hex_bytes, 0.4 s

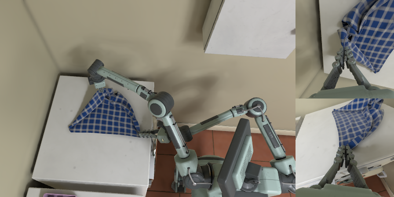R 16 1185 417, -82 55 18, 41 34 85, 2. L -215 1117 642, -6 99 13, 31 14 -94, 2. Camera 2070, 3 88 47, 100 -3 0

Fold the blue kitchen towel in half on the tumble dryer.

8D3796722846ACE6E8FD27C07198328C17A7613FFF
